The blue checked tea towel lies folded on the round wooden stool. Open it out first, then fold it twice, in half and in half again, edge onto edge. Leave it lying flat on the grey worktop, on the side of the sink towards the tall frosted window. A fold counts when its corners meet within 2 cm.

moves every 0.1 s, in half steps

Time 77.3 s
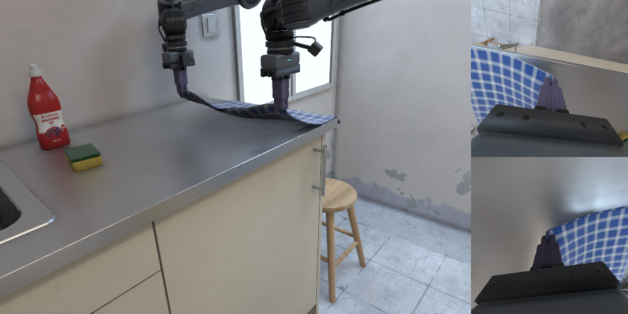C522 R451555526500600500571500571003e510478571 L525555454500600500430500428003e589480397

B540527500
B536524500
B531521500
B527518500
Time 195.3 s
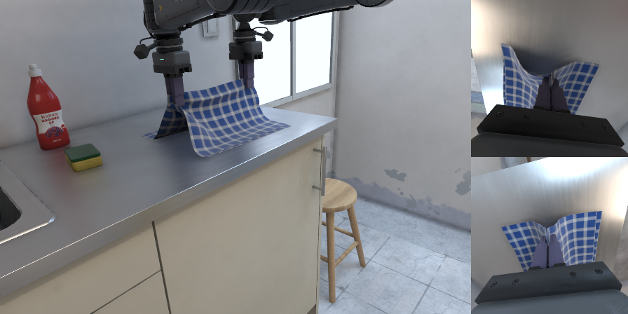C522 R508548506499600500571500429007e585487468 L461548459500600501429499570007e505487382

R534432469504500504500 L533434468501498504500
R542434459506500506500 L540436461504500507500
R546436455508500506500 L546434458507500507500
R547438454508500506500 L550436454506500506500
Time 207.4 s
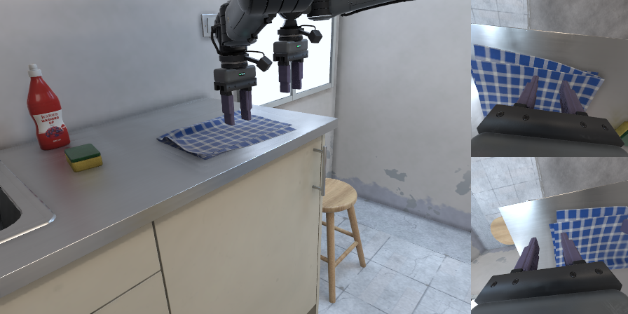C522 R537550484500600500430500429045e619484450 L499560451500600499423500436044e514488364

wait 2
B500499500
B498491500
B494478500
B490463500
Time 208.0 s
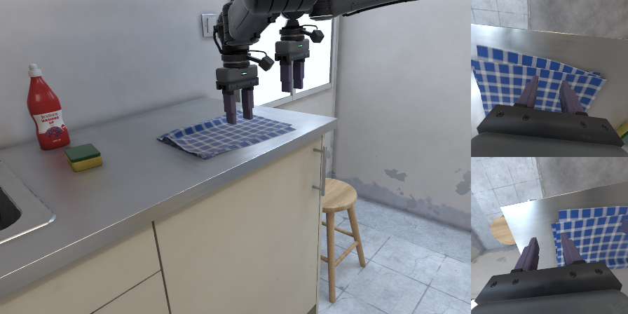C522 R540550486500600499430500429045e622484453 L502560454500600499423500436044e518488367

B487453499
B486448499
B486449499
B488455500
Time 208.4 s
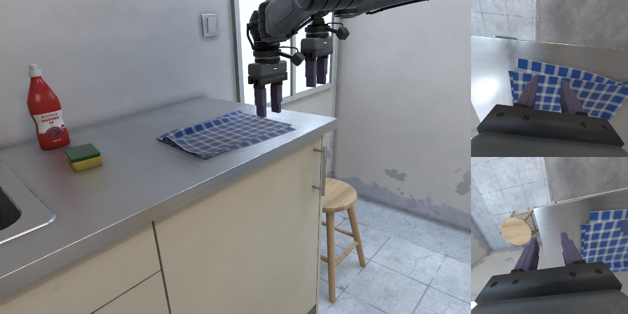C522 R560550499500600500430500429045e642484465 L522560467500600500423500436044e537488379

B491466500
B495481500
hold
hold
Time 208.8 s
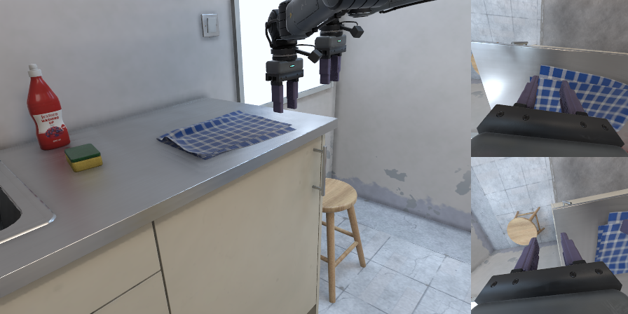C522 R569550505500600500430500429045e650484470 L531560472500600499423500436044e546488385

hold
hold
hold
hold
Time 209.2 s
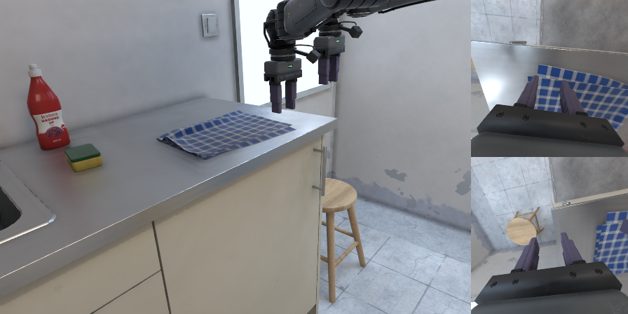C522 R568550504500600500430500429045e650484470 L530560472500600499423500436044e545488384

L500516497
L499534496500498500500
L497544494
L499544496501498501500
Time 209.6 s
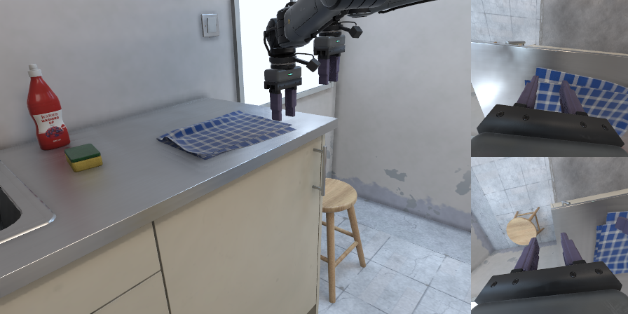C522 R569550504500600500430500429045e650484470 L530567471500600499424500435044e546488385

L500538497
L500528497
L500516500
hold
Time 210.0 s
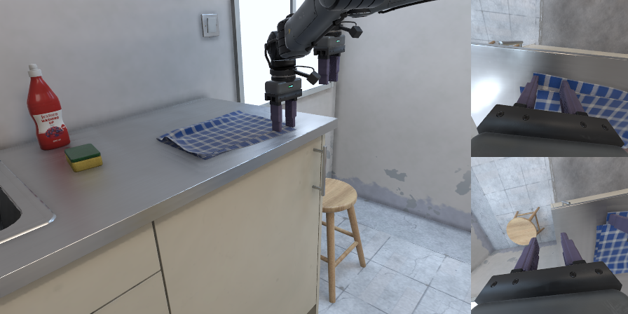C522 R569550505500600500430500429045e650484470 L530573471500600500424500435044e545488386

hold
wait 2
L499500499
hold
hold
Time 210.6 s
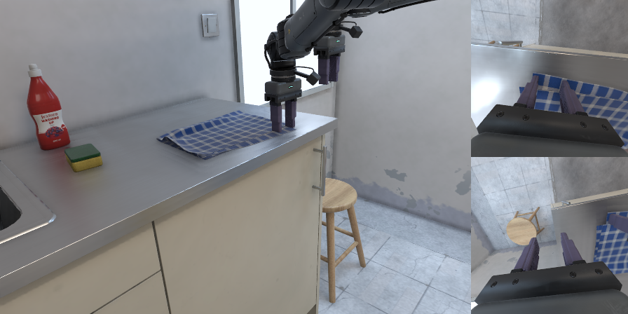C522 R569550504500600500430500429045e650484470 L530573470500600500424500435044e545488386

hold
L500502500
L499506499
L499508501
L499506501
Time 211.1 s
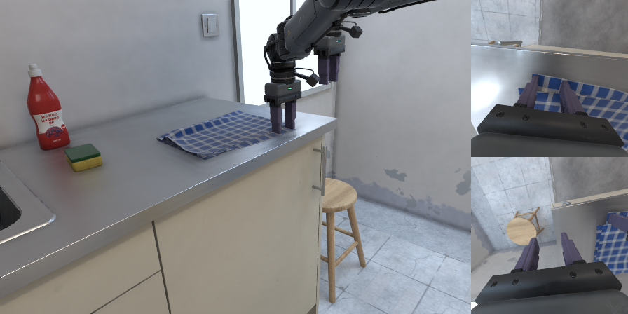C522 R569550504500600500430500429045e650484470 L530574470500600500424500435044e545488387

L500506500
hold
L501508499
hold
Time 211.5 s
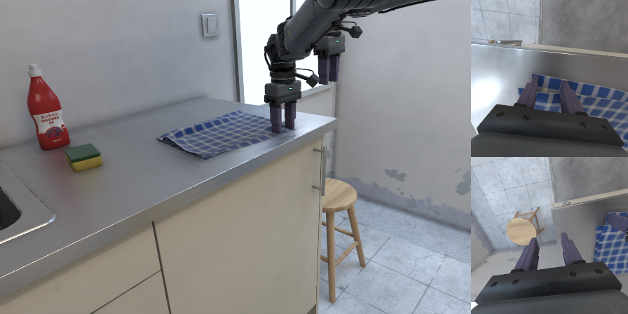C522 R569550504500600500430500429045e650484470 L530574471499600500424499435044e545488387

hold
L501506499
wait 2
L501506499500500497490
L501506499500500497490
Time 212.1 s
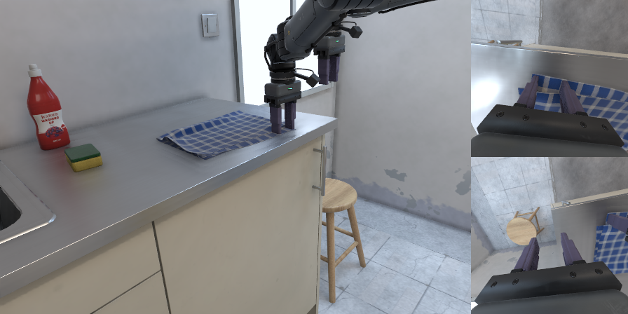C522 R569550504500600500430500429045e650484470 L530574471499600500424499435044e545488387

L501506499501500499490
hold
L503506497499502499490
L503506497499502499490
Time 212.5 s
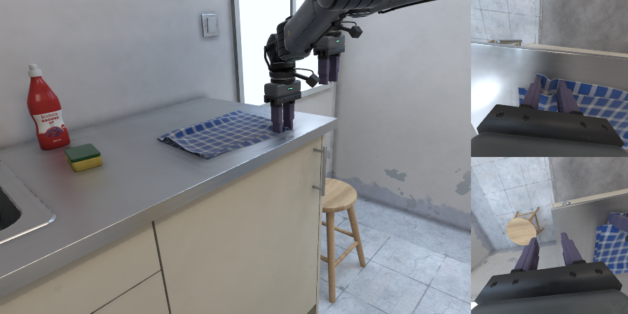C522 R568550505500600500430500429045e650484470 L529574471499600500424499435026e545488387

L503506497500500497490
L504506499500500497490
L504506499499500499490
L504506499499500499493
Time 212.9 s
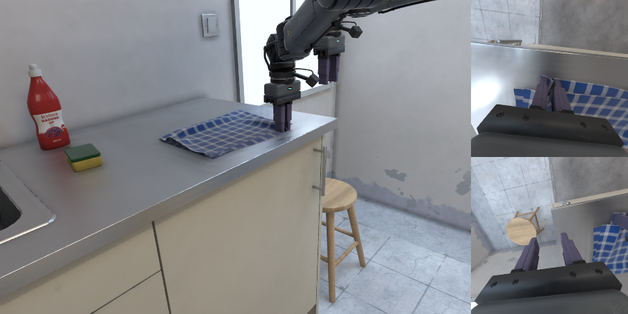C522 R568550504500600500430500429045e650484470 L529574471499600500424499435007e545488387

L504506499501500499493
hold
L503506497499502499500
hold
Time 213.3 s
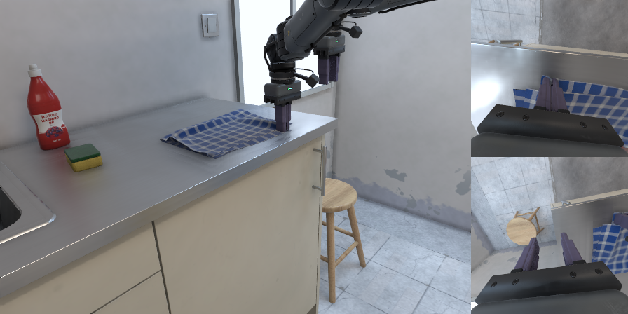C522 R568550505500600500430500429045e650484470 L529574471499600500424500435005e545488387

hold
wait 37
R487504493 L497484497
R471508481 L489462500
R452512474 L470446504500502497495
